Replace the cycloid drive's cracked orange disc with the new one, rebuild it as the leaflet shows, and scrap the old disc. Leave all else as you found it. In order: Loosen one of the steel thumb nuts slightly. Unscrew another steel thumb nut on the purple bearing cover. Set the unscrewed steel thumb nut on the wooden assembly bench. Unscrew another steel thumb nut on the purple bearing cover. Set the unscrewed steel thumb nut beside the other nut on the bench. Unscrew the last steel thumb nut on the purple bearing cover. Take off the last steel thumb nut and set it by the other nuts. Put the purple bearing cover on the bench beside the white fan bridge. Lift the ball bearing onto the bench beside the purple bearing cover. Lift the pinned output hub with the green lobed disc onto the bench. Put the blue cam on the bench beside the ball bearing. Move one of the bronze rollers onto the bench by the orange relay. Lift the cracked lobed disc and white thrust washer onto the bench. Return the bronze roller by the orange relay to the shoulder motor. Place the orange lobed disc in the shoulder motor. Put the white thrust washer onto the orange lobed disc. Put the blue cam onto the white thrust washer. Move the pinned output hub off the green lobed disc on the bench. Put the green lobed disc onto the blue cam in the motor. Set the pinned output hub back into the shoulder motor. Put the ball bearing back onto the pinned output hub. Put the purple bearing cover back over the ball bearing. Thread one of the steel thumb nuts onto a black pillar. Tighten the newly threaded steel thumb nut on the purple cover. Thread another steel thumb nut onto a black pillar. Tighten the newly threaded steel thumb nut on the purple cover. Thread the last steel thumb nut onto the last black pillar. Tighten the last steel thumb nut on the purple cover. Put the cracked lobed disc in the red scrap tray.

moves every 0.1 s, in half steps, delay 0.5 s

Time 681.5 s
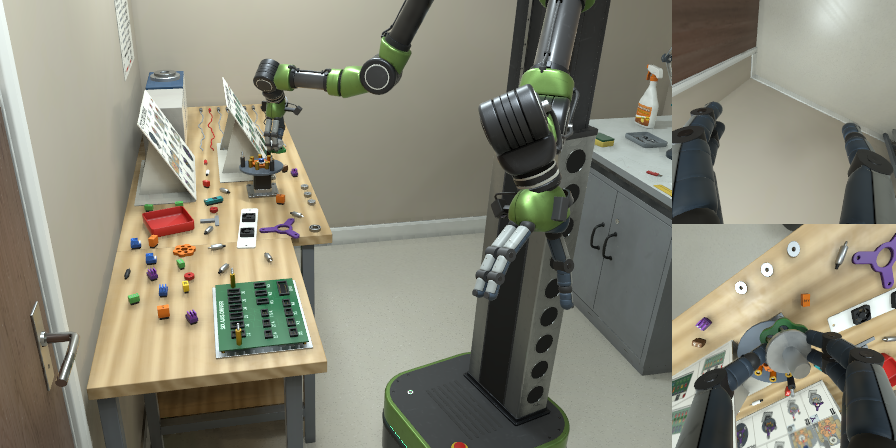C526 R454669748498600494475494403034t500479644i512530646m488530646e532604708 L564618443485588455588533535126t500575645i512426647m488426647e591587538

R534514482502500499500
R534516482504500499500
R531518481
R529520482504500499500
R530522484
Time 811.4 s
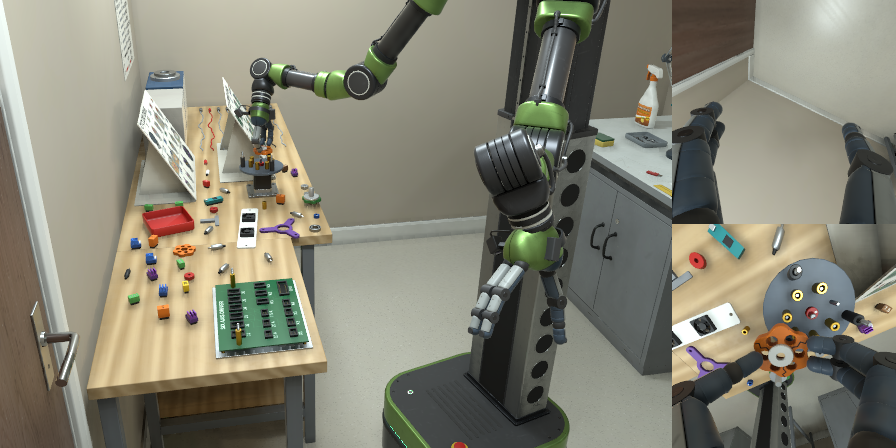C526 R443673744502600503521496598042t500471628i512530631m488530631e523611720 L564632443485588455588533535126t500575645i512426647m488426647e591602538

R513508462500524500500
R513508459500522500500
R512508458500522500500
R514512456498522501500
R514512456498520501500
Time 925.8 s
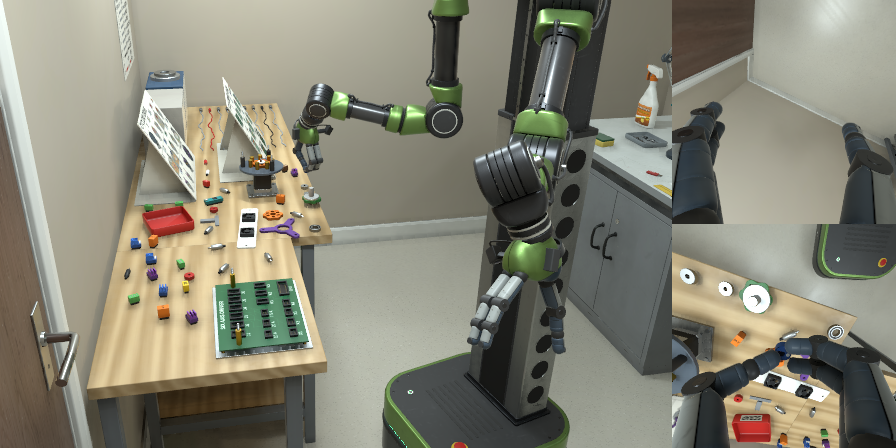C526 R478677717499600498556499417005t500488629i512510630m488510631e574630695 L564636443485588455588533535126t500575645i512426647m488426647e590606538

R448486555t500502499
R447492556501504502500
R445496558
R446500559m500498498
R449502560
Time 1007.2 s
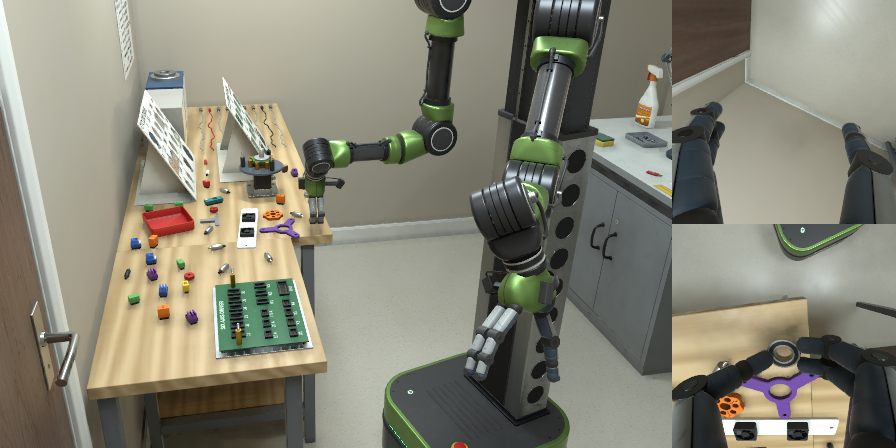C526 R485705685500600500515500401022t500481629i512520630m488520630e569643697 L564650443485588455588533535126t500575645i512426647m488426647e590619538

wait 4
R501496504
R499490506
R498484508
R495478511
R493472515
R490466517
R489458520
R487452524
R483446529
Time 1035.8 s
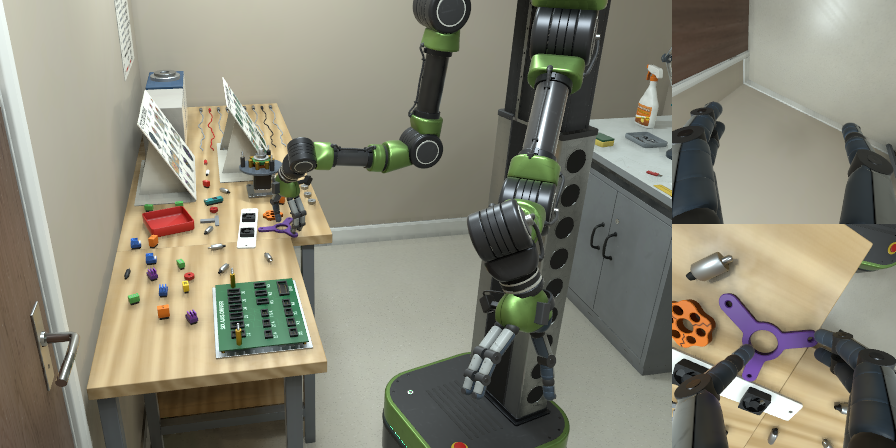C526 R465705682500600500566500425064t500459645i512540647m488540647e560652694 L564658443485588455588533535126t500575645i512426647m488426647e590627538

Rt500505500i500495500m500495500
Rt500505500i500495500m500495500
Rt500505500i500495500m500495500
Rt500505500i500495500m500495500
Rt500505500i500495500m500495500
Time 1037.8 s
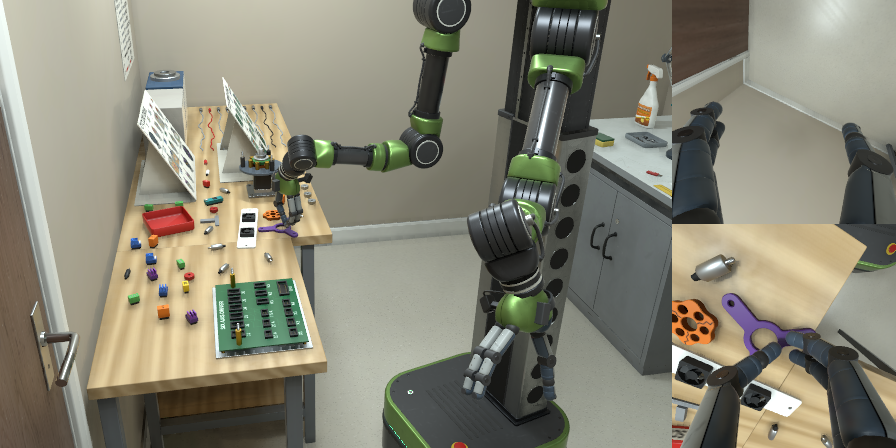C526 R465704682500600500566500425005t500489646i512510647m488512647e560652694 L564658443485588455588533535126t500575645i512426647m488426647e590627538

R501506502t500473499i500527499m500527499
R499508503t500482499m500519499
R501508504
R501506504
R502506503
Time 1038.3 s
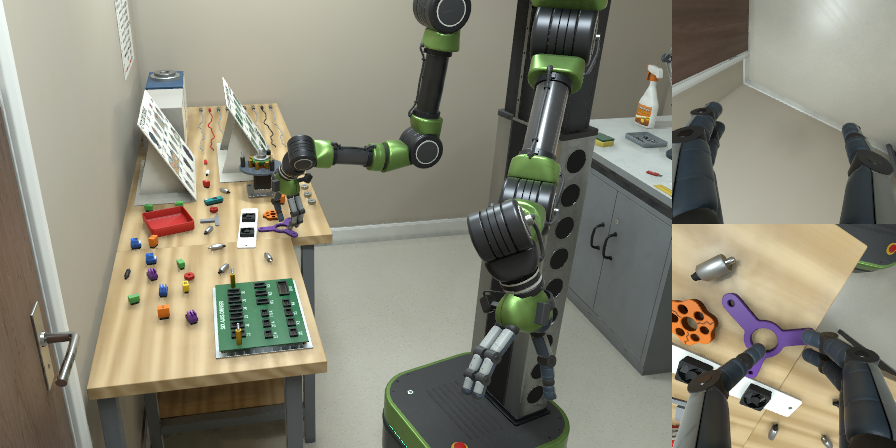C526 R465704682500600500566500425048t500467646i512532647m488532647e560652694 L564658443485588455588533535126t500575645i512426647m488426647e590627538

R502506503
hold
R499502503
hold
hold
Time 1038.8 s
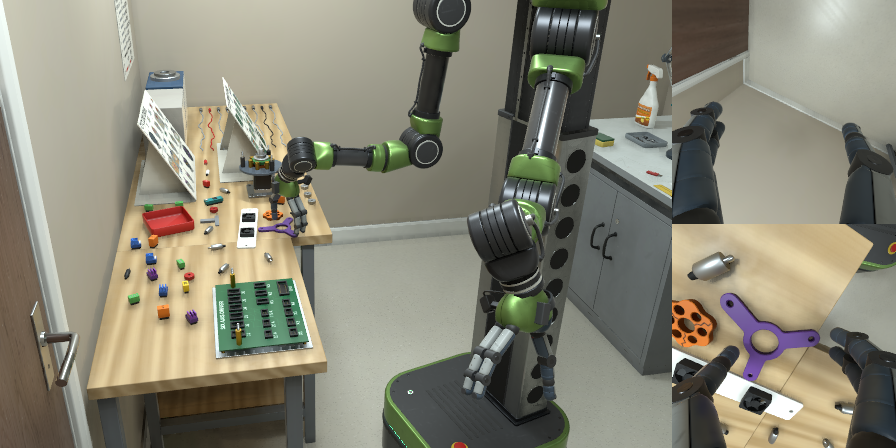C526 R465706682500600500566500425101t500441645i512558647m488559647e560652694 L564658443485588455588533535126t500575645i512426647m488426647e590627538

hold
hold
hold
hold
hold
hold
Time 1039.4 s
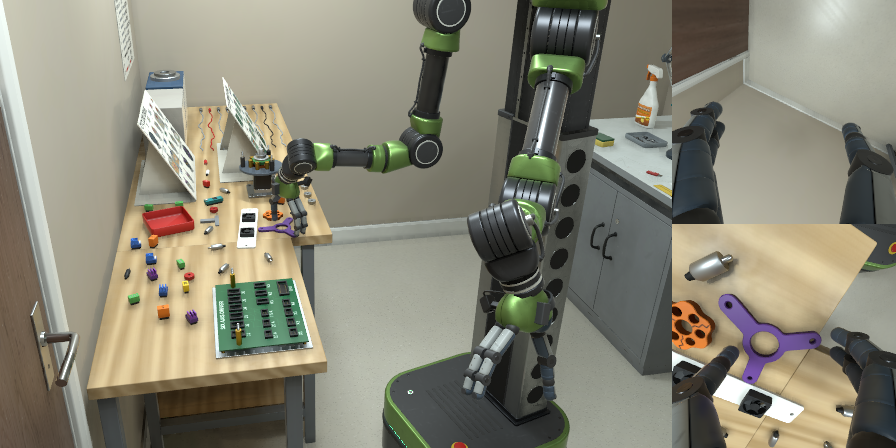C526 R465706682500600500566500425101t500440645i512558646m488559646e560652694 L564658443485588455588533535126t500575645i512426647m488426647e590627538

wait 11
R501504502 L501502502
R501514502e497514499 L501512502e499512498
R501522502e497524499 L502520503e499522498
R501522502e497526499 L502520503e499524498
hold
hold
R502500503
hold
hold
hold
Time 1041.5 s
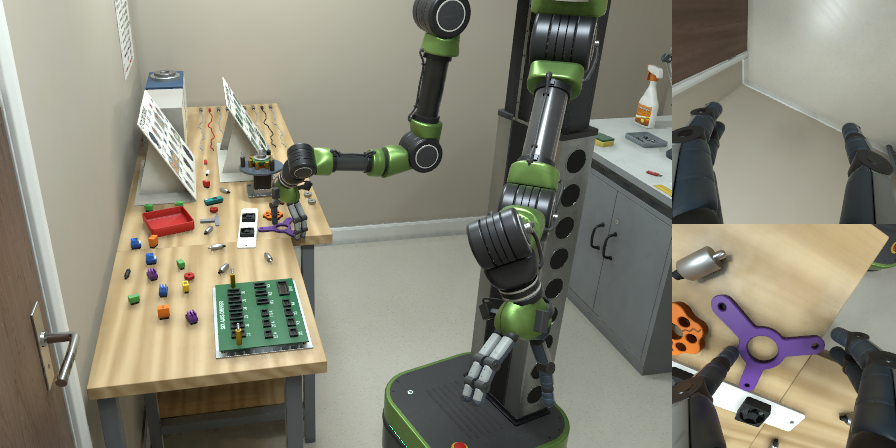C526 R465710682500600500566500425101t500440645i512558646m488559646e560655694 L564662443485588455588533535126t500575645i512426647m488426647e591631538

hold
Rt500499501
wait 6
Rt500500499
hold
Rt500501499
hold
hold
hold
hold
Rt500500501
hold
hold
R499502503
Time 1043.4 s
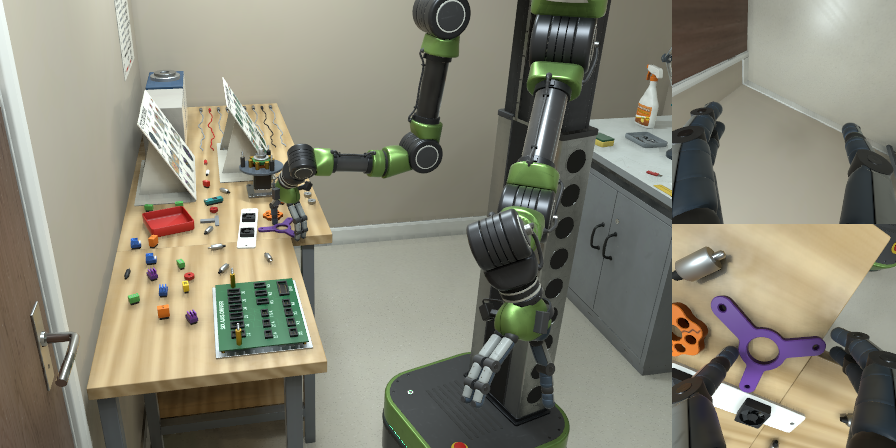C526 R465710682500600500566500425102t500440645i512558646m488559646e560655694 L564662443485588455588533535126t500575645i512426647m488426647e591631538

L499498503
hold
L499498503
hold
R501502502
Rt500502500i500496500m500496500
Rt500504500i500495500m500495500
Ri500495500m500495500
Rt500505500i500494500m500494500
Rt500505500i500494500m500494500
Rt500505500i500494500m500494500
Rt500501500i500494500m500499500
Ri500499500
Rt500506501i500497501m500496501
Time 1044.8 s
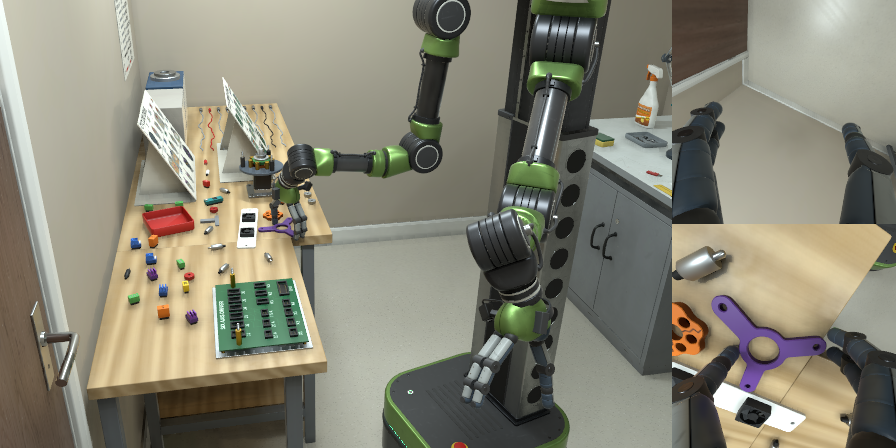C526 R465710682499600500566501425096t500441645i512554646m488555646e560655694 L564662443485588455588533535126t500575645i512426647m488426647e590631538

Rt500511501i500494501m500492501
Rt500515501i500490501m500490501
Ri500490500m500490500
Ri500490500
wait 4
Rt500510501i500491500m500491500
Rt500504500i500496500m500496500
Rt500499500i500501500m500501500
Rt500498500i500502500m500502500
Rt500497500i500504500m500503500
Rm500503500
Rt500498500
Rt500498500
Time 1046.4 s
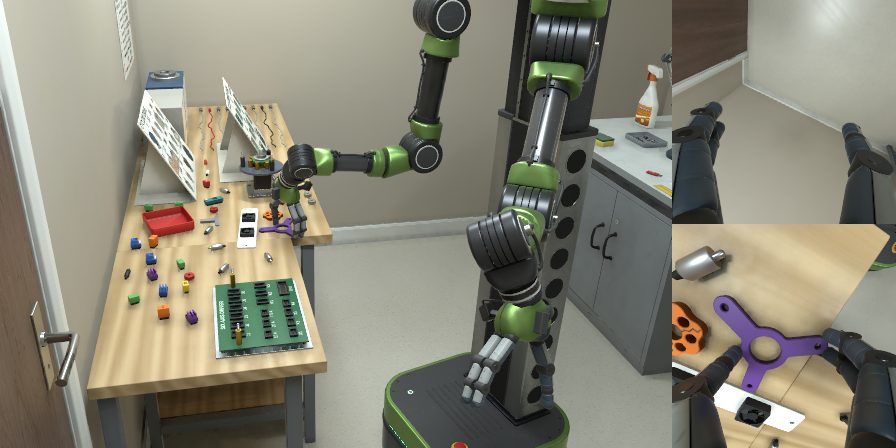C526 R465710682500600500566500425090t500444645i512550646m488551647e560655694 L564662443485588455588533535126t500575645i512426647m488426647e590631538

hold
Rt500498500
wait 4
R503502501
R504502499
R506500498
R507500495
Rt500501501
R506500498t500502501
hold
hold
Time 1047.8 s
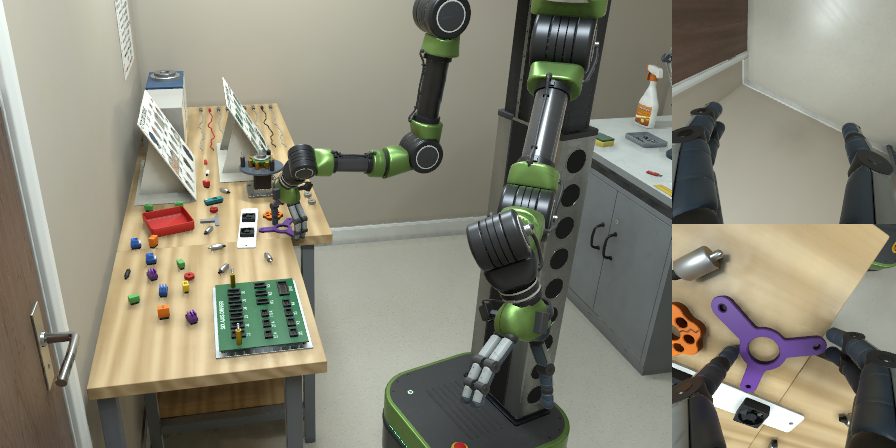C526 R466710682499600500566501425097t500439645i512554646m488554647e560655694 L564662443485588455588533535126t500575645i512426647m488426647e590631538

Rt500503500
hold
Rt500503500
Rt500504500i500496500m500497500
Rt500506500i500495500m500496500
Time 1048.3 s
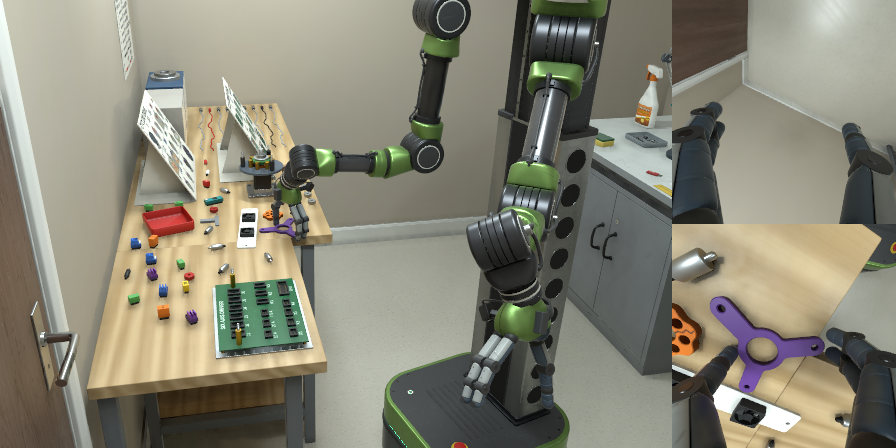C526 R467710681499600500566501425097t500440646i512554646m488554647e561655694 L564662443485588455588533535126t500575645i512426647m488426647e590631538

Ri500495500m500496500
Rt500506500i500495500m500496500
Rt500502500i500499500m500499500
Rt500506501i500496500m500497500
Rt500511501i500493500m500493500
Rt500514501i500491500m500491500
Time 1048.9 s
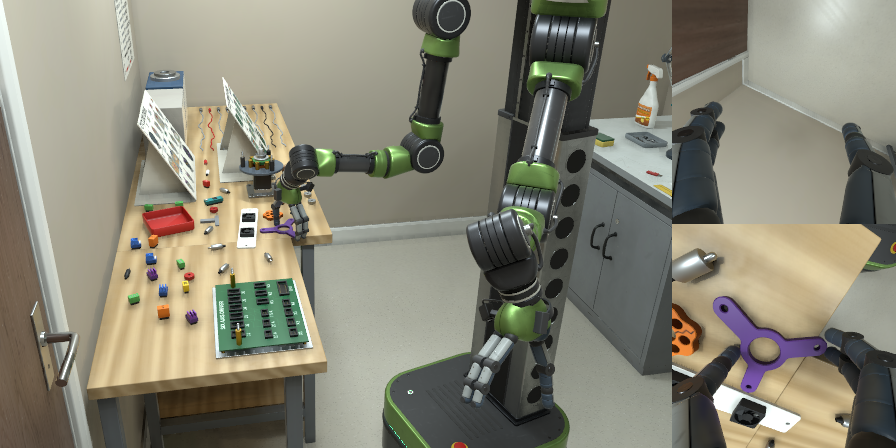C526 R467710681499600500566501425092t500443645i512551646m488552647e561655694 L564662443485588455588533535126t500575645i512426647m488426647e590631538

hold
Rt500514500i500490500m500490500
hold
hold
Rm500489500
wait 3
R501500502
R501498502
hold
R499496503
R501496502
R501494502
R501494502
R499496503
R499498503
R499500503t500512500i500489500m500489500
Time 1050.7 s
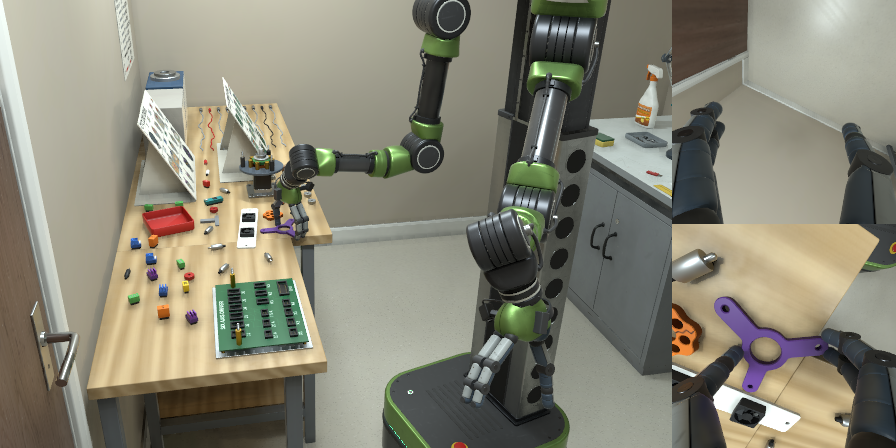C526 R467710681500600500566500425086t500446645i512548646m488551646e561655694 L564662443485588455588533535126t500575645i512426647m488426647e590631538

R499498503t500512500i500489500m500489500
hold
Ri500490499
hold
hold
hold
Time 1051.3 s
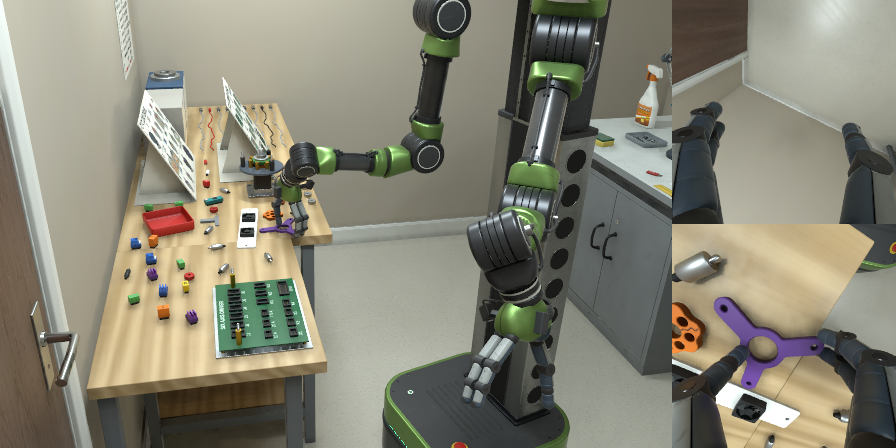C526 R467708681499600501566501425076t500452645i512544647m488547647e561655694 L564662443485588455588533535126t500575645i512426647m488426647e590631538

hold
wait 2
Rt500513499
Rt500511499i500489499m500489499
Rt500510499i500489499m500489499
Rt500502501i500498501m500497500
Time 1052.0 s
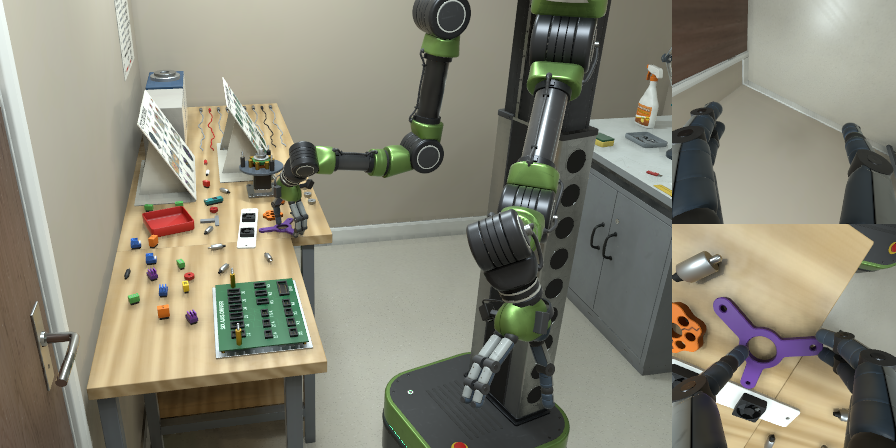C526 R466708681500600500566500425075t500452645i512543647m488545647e561655694 L564662443485588455588533535126t500575645i512426647m488426647e590631538

Rt500503501i500497501m500496500
R501498502t500503501i500497501m500496500
Rm500496500
Rt500504500i500495500m500496500
Rt500504500i500495500m500496500
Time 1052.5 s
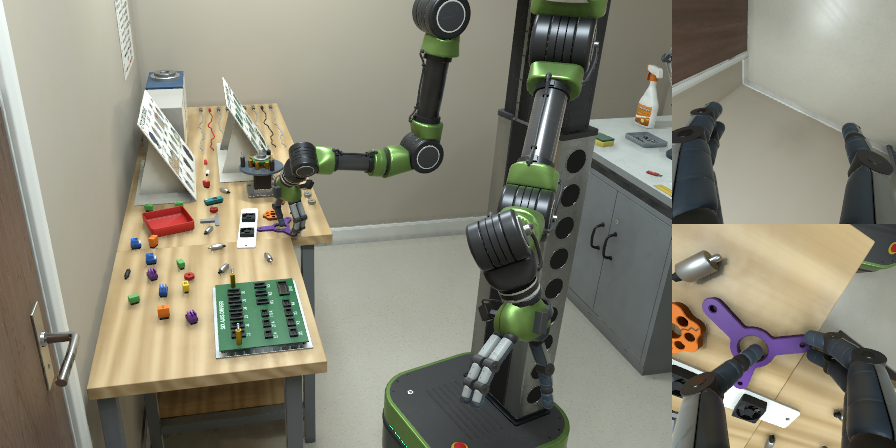C526 R466708681500600500566500425044t500469644i512529645m488531646e561655694 L564662443485588455588533535126t500575645i512426647m488426647e590631538

Rt500504500i500495500m500496500
Rt500504500i500499500m500496500
Rt500499500m500501500
Rt500501500i500498500m500499500
R501498502t500498500i500501500m500502500
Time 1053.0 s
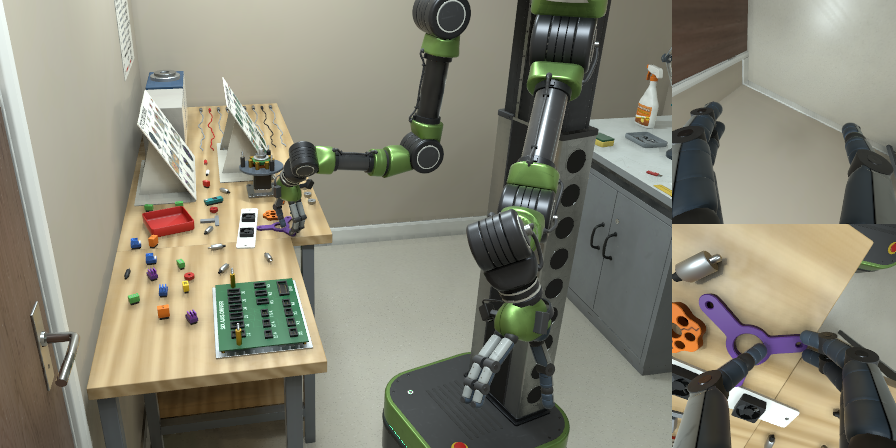C526 R466708681500600500566500425036t500473645i512525647m488527646e561655694 L564662443485588455588533535126t500575645i512426647m488426647e590631538

R501494502t500494500i500506500m500505500
R501488502t500492500i500509500m500507500
R501482502t500493500m500506500
R501478502
R501476502497502499500
R499476503497504499500
R501480504499506498500
R499486503499506498500
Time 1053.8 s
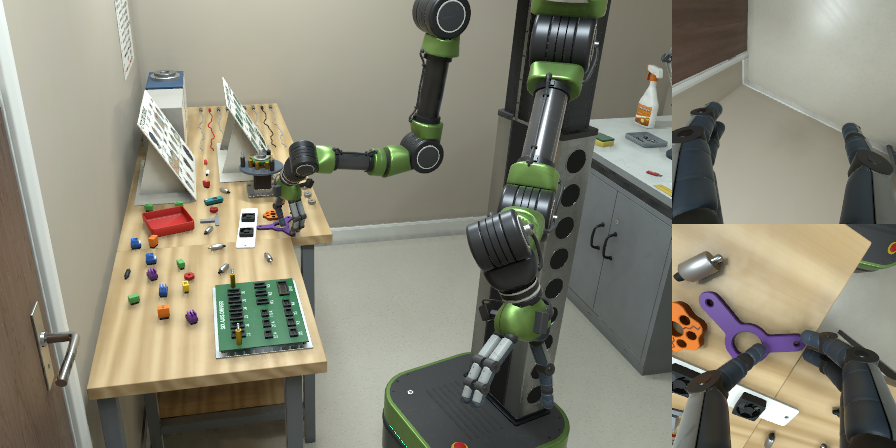C526 R466707681500600500566500425042t500470645i512528647m488529647e561655694 L564662443485588455588533535126t500575645i512426647m488426647e590631538

R501490502
hold
hold
hold
Ri500501500m500501500
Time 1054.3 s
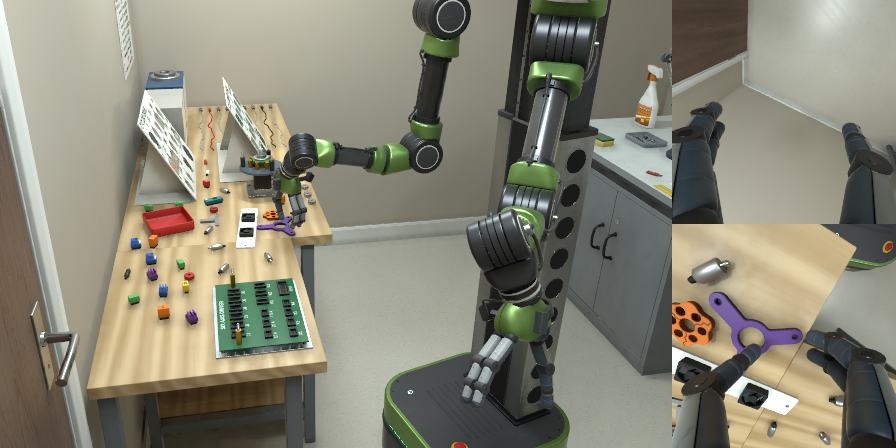C526 R466702681500600499564499424049t500466645i512532647m488533647e560655694 L564662443485588455588533535126t500575645i512426647m488426647e590631538

Rt500493502i500508501m500507502
Rt500479504i500521503m500521503
Rt500470502i500531501m500533501
Rt500467498i500529499m500532498
Ri500522497m500522497
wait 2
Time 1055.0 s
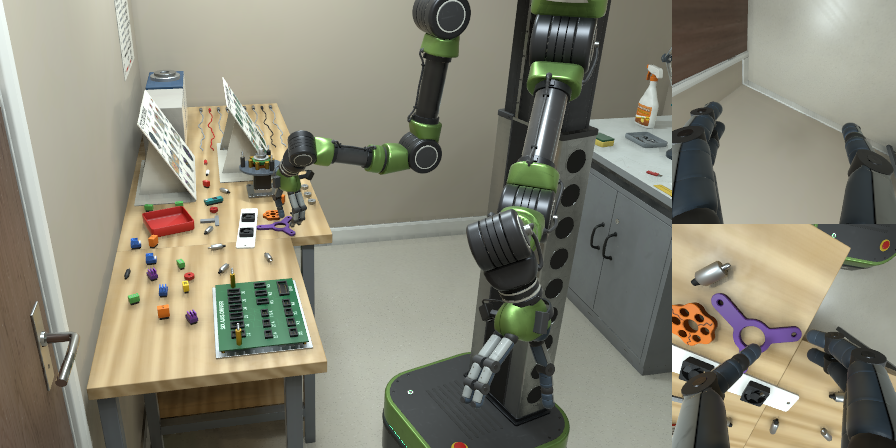C526 R467701681501600499563499423053t500465646i512534647m488534647e559655693 L564662443485588455588533535126t500575645i512426647m488426647e590631538

Ri500502499
Rt500504500i500496500m500495500
R499502503t500511500i500489500m500488500
Ri500489500
R499506503t500510499i500490499m500490499
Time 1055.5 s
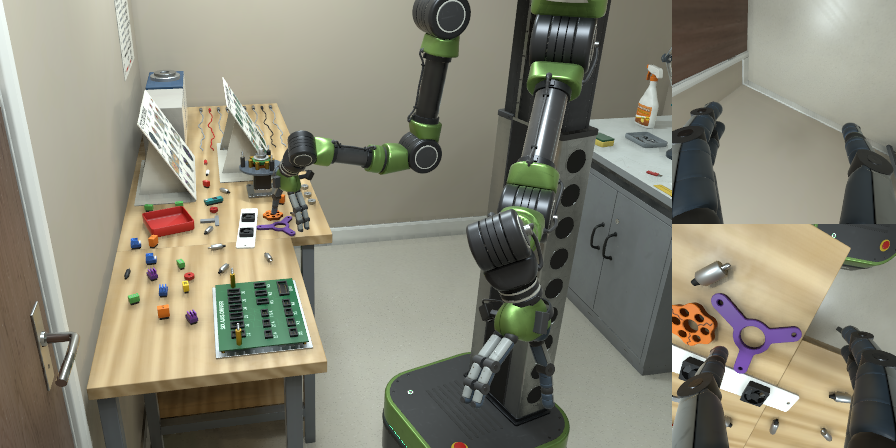C526 R467701681501600499563499423126t500426646i512572647m488573647e559655693 L564662443485588455588533535126t500575645i512426647m488426647e590631538

R501506504t500510499i500490499m500490499
R502508503t500510500i500489500m500489500
R502508503t500511500i500488500m500488500
R501510502t500512500i500488498m500488498
R501510502t500511496i500488493m500488493
R501510502t500511490i500487487m500487487
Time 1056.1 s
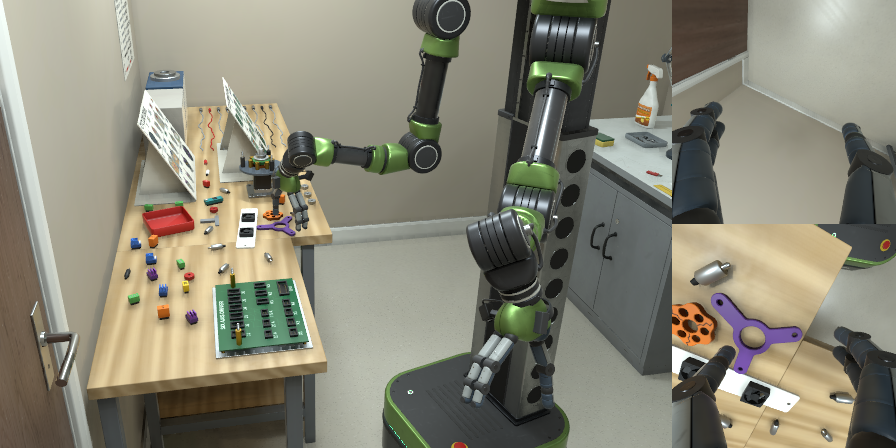C526 R466702681501600499563499423107t500437646i512561647m488561647e559655693 L564662443485588455588533535126t500575645i512426647m488426647e590631538

R501510502t500513484i500489486m500489486
R501510502t500504498i500500501m500499500
R501508502t500505499i500498500m500498500
R501508502t500501498i500501499m500501499
R501508502t500503496i500497496m500497496
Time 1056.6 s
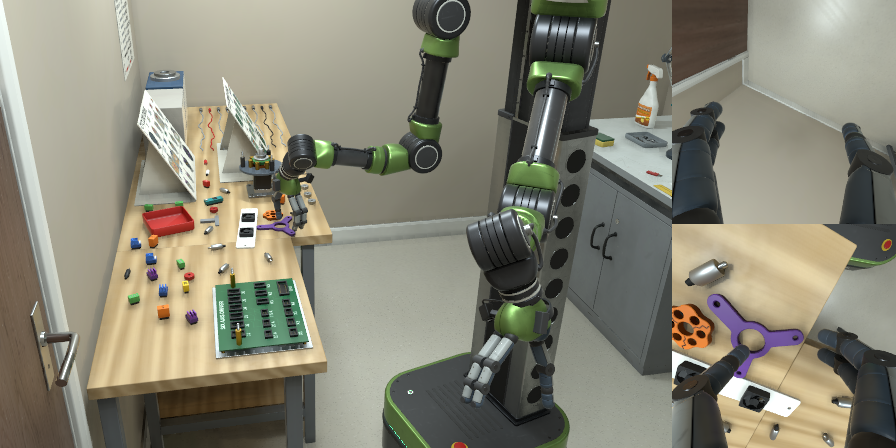C526 R466704681501600499563499423071t500455645i512542644m488542644e560655693 L564662443485588455588533535126t500575645i512426647m488426647e590631538

R501510502t500505497i500497497m500496497
R501510502t500501496i500499497m500499497
R499508503t500500499i500500499m500500499
R499508503t500502498i500499499m500499499
Rt500499500i500500499m500500499
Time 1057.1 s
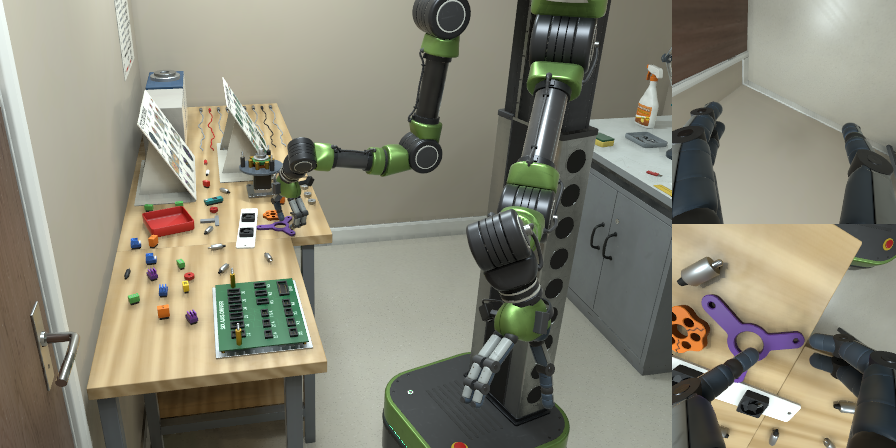C526 R466706681501600499563499423050t500466635i512533635m488533635e560655694 L564662443485588455588533535126t500575645i512426647m488426647e590631538

R501504502t500502499i500498499m500498499
Rt500498499i500501499m500501500
Rm500501500
hold
hold
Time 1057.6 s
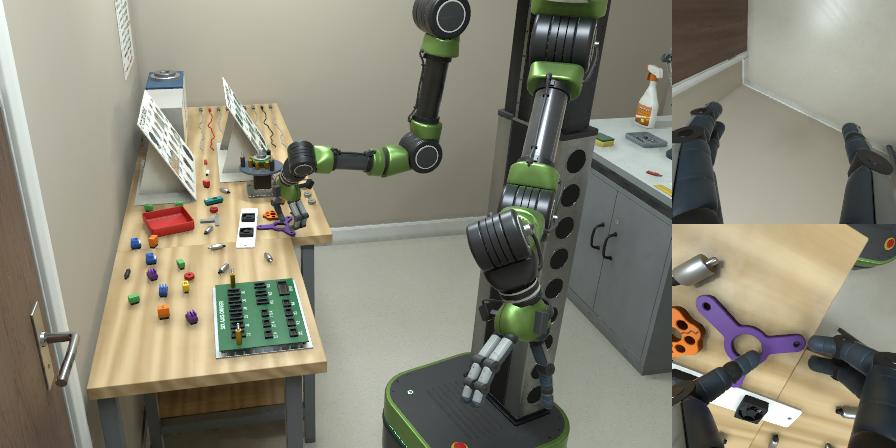C526 R466708681501600499563499423046t500468631i512531632m488531631e560655694 L564662443485588455588533535126t500575645i512426647m488426647e590631538

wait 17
R499506503e497508499 L502504503e499506498
R499516503e497518499 L502514503e499518498
R501524502e497526499 L502522503e499526498
R501520502e497522499 L501518502e499520498
hold
hold
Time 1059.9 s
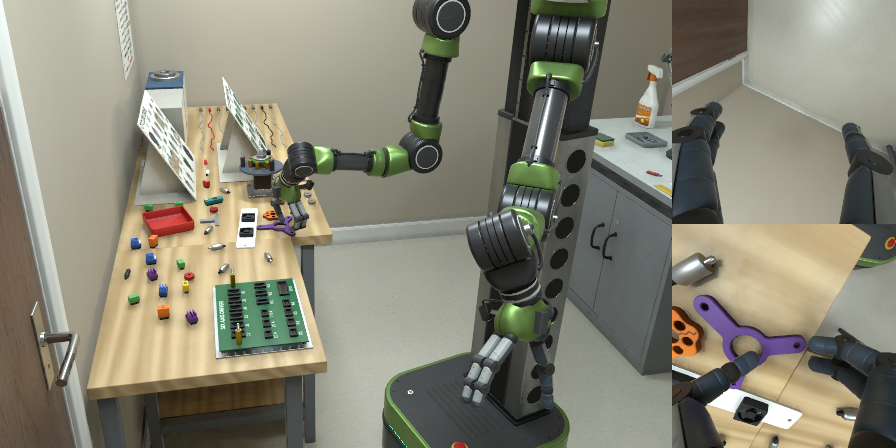C526 R466709681501600499563499423047t500467630i512532631m488531631e560655694 L564662443485588455588533535126t500575645i512426647m488426647e590631538

hold
Rt500504500i500496500m500496500
Ri500495500m500495500
Rt500505500i500495500m500495500
Rt500505500i500495500m500498500
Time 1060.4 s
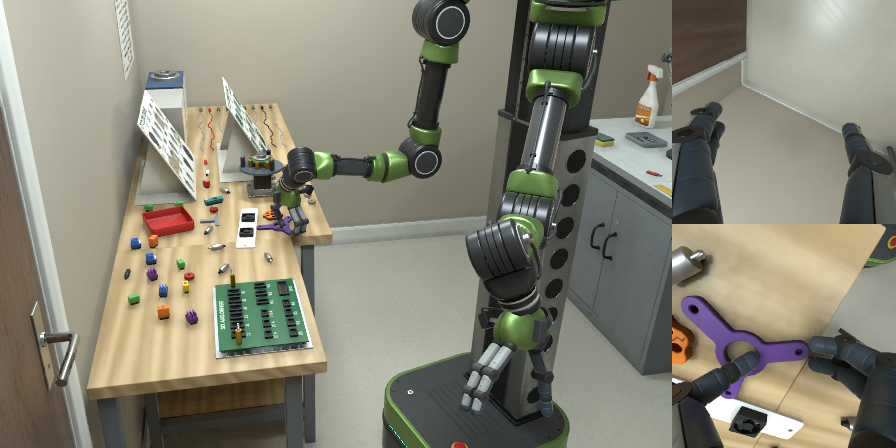C526 R466712681501600499563499423047t500467630i512532631m488531631e560659694 L564666443485588455588533535126t500575645i512426647m488426647e591635538

Rt500502499i500499499
Rt500504498i500497499m500497499
Rt500503498
Rt500504499i500496499m500496499
Rt500504499
Ri500495498m500495498
Rt500505498
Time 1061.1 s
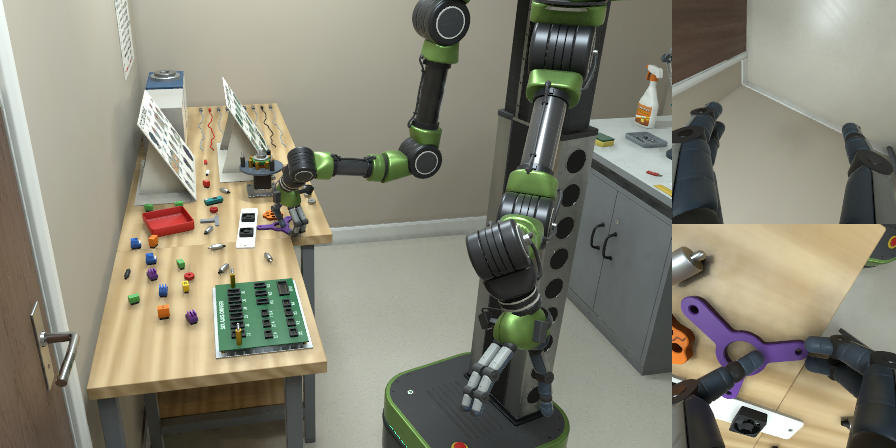C526 R466712681500600499563499423038t500473629i512528631m488528631e560659694 L564666443485588455588533535126t500575645i512426647m488426647e591635538

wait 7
R501498502
R501496502
R501494502
R501494502
R501492504
R502492503
R501492502
R501492502
hold
R499494503
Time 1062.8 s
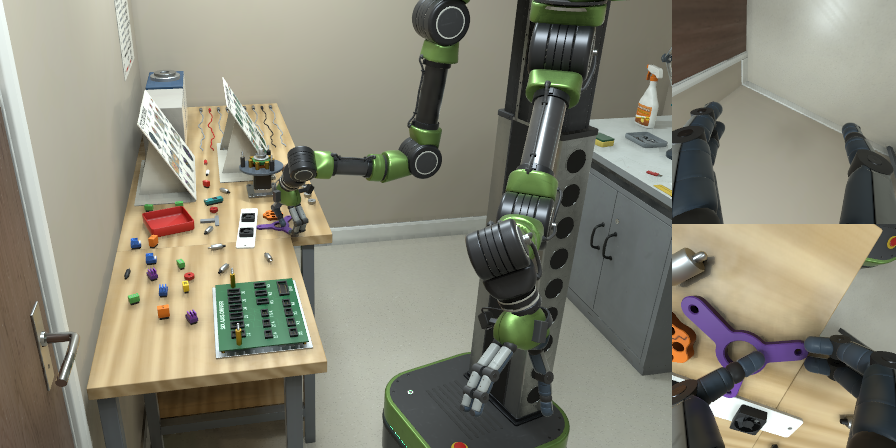C526 R466712681501600499563499423038t500472629i512528631m488527631e560659694 L564666443485588455588533535126t500575645i512426647m488426647e591635538

hold
hold
hold
hold
hold
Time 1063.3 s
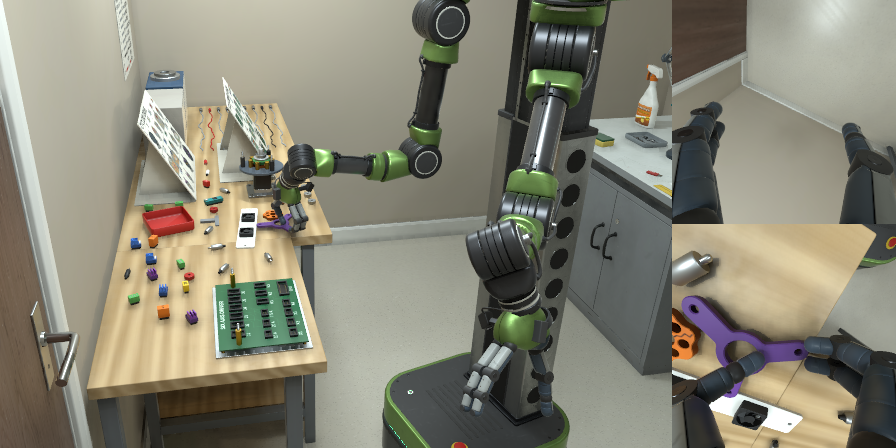C526 R466710681501600499563499423038t500472629i512528631m488527631e560659694 L564666443485588455588533535126t500575645i512426647m488426647e591635538

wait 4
R501494502e497494499 L499492503e499492498
R501482502e497482499 L499480503e499482498
R501466502e497466499 L499464503e499466498
R501450502t500506497m500495498e497456499 L502450503e499454498
R501438502e497450499 L502436503e498448497
R501440502e497450499 L502438503e498448497
R499446503e497450499 L502444503e499448498
R499450503e497450499 L501448502e499448498
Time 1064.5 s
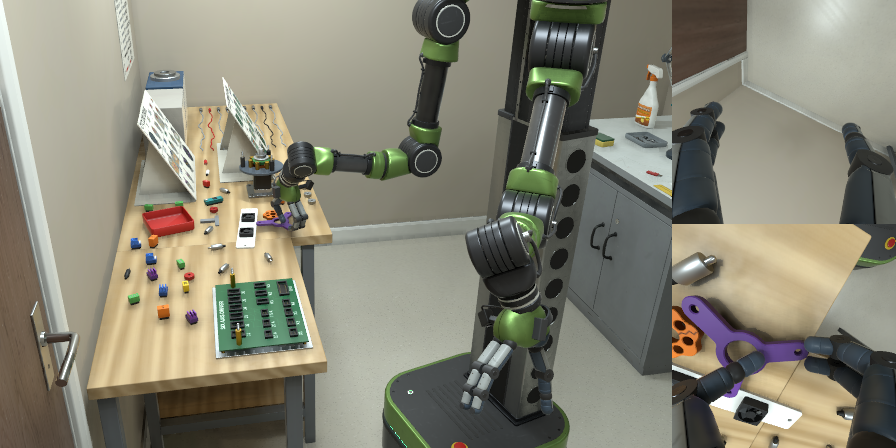C526 R466708681501600499563499423038t500472629i512528631m488527631e560658693 L564664443485588455588533535126t500575645i512426647m488426647e590634538

R499450503e497450499 L501448502e499448498
R502450503e497450499 L499448503e499448498
R502450503e497450499 L501448504e500450500
R502452503e497450499 L501450504e498450501
R501450502e497450499 L502448503e499450498
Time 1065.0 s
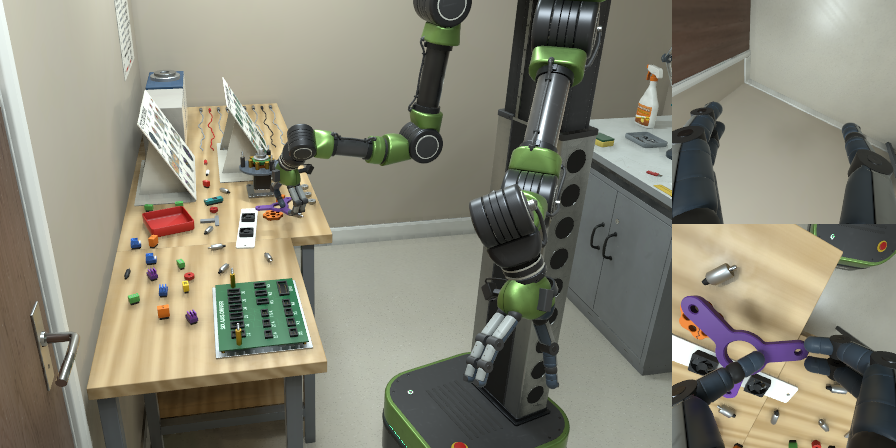C526 R466695681501600499563499423038t500472628i512528631m488527631e560648693 L564651443485588455588533535126t500575645i512426647m488426647e590623538

R501450502e497450499 L501448502e499450498
R501452502e497450499 L501450502e499450498
R501458502e497450499 L502456503e500450500
R501468502e497454499 L502468503e499458503
L502482503
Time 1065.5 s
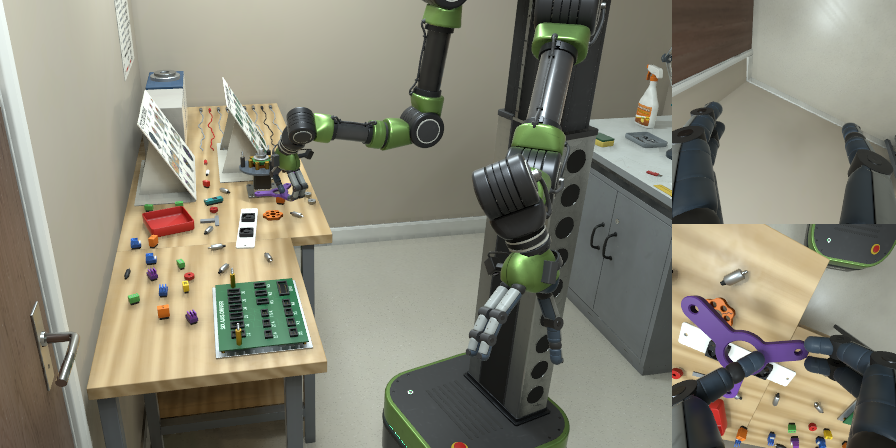C526 R466684681501600499563499423038t500472628i512528631m488527631e560637693 L564640443485588455588533535126t500575645i512426647m488426647e590612538

hold
hold
hold
hold
hold
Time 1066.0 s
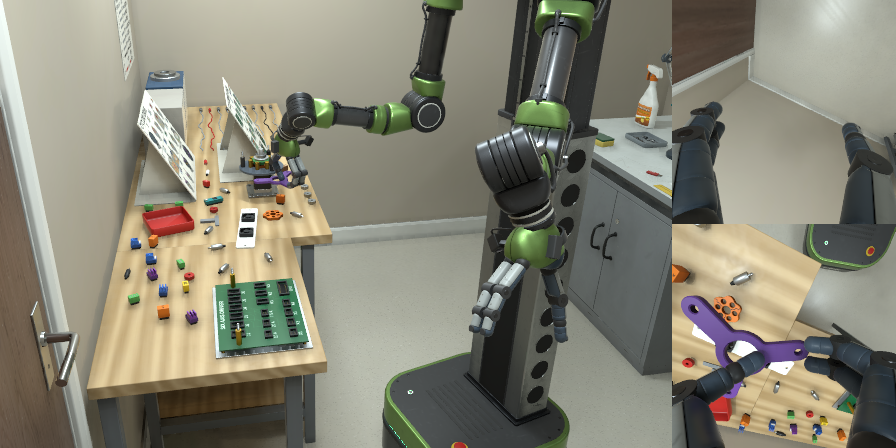C526 R466675681501600499563499423038t500472628i512528631m488527631e560626693 L564631443485588455588533535126t500575645i512426647m488426647e590601538

R502498506
R501496509
R499494513
R497490514
R495488518501498502500
R494484523
R494482531501498502500
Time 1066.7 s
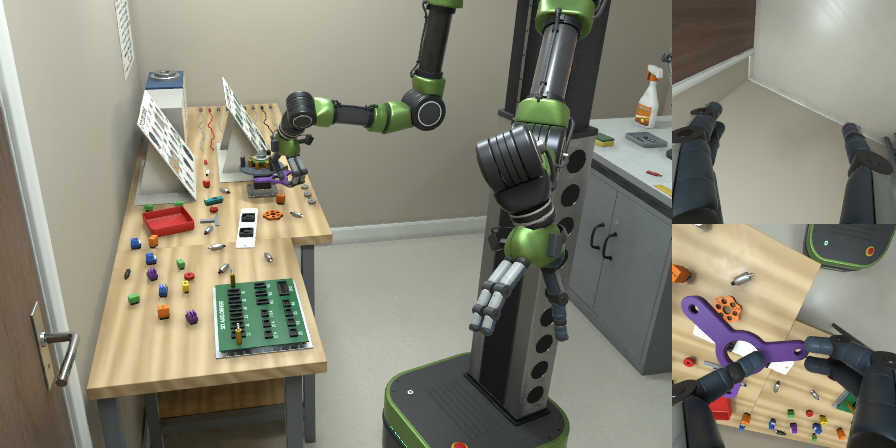C526 R466675681501600499563499423038t500472628i512528631m488527631e560624693 L564631443485588455588533535126t500575645i512426647m488426647e591600538

R492480535501498502500
R490478538
R488478542501496502500
R485480549
R483484553501498502500
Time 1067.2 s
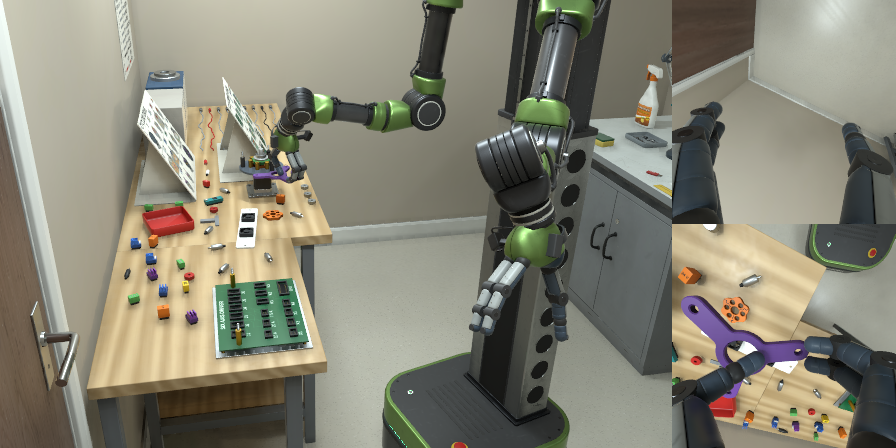C526 R465672684500600499564499423038t500472628i512528631m488527631e560624694 L564631443485588455588533535126t500575645i512426647m488426647e591600538

R483488556
R484494557
R485498559
R485500559
R485498559
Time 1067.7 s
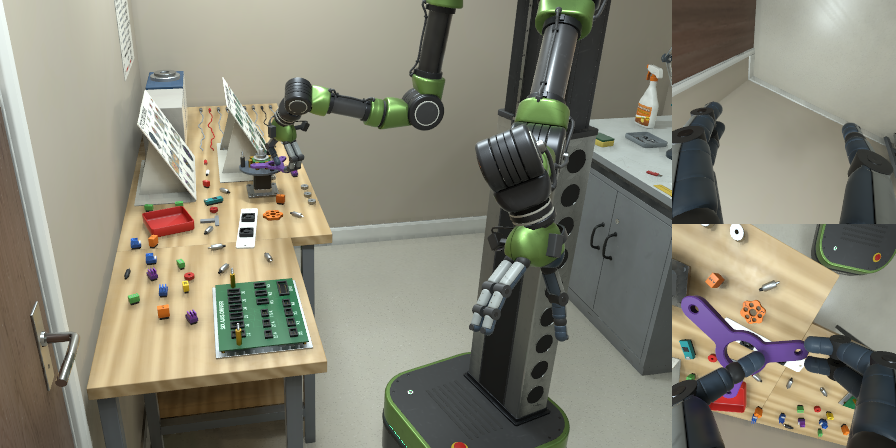C526 R463668693499600500566500425038t500472628i512528631m488527631e559624695 L564631443485588455588533535126t500575645i512426647m488426647e591600538

R485498559
R485498559
R485498559
R485498559
R485498559
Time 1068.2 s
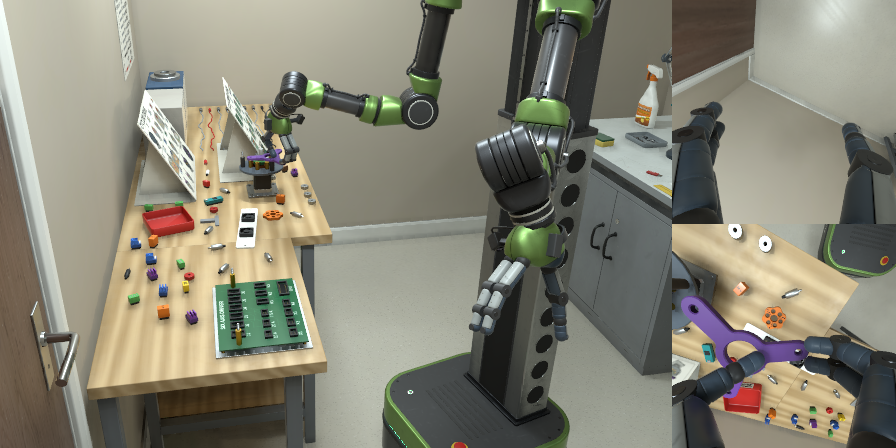C526 R459667706499600500566501424038t500472628i512528631m488527631e557624696 L564631443485588455588533535126t500575645i512426647m488426647e591600538

R485500559
R485500559
R486500561
R487498558
R485498559
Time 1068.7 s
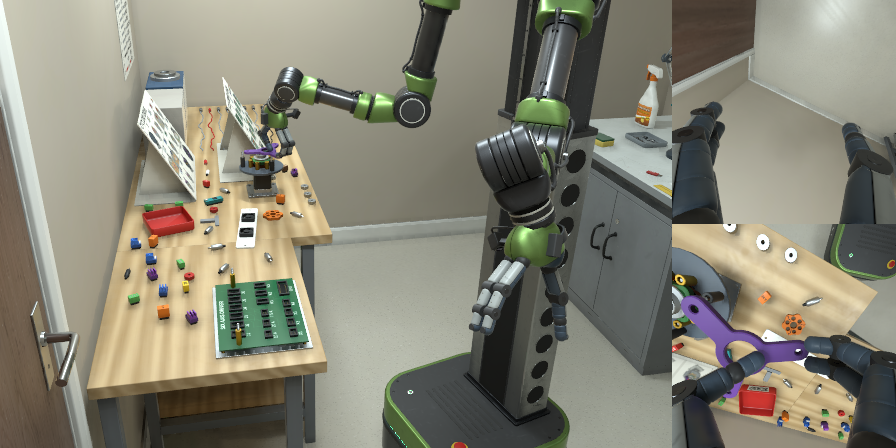C526 R455667719499600500566501424038t500472628i512528631m488527631e553624697 L564631443485588455588533535126t500575645i512426647m488426647e591600538

R485498559
R487498558
R487498555
R488500550
R487502545
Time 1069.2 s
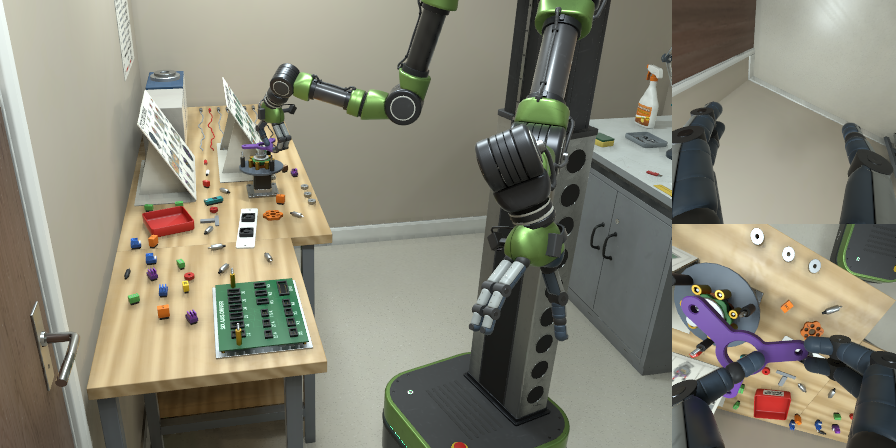C526 R452667731499600500566500425038t500472628i512528631m488527631e548623700 L564631443485588455588533535126t500575645i512426647m488426647e591600538

R491506536 L501498502
R495512528
R497516517
R500520510
R501522504
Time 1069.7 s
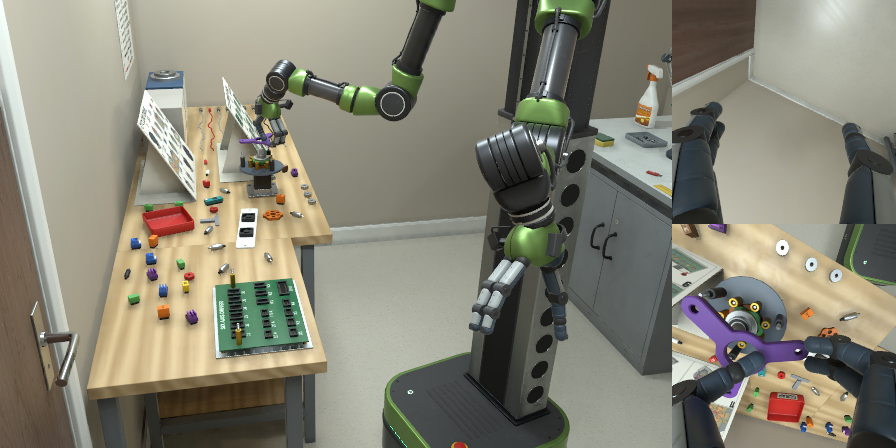C526 R448667744499600500566501424038t500472628i512528631m488527631e543621704 L564631443485588455588533535126t500575645i512426647m488426647e591600538

R501522502
R501520502
R501516502
R501510502
R501506502
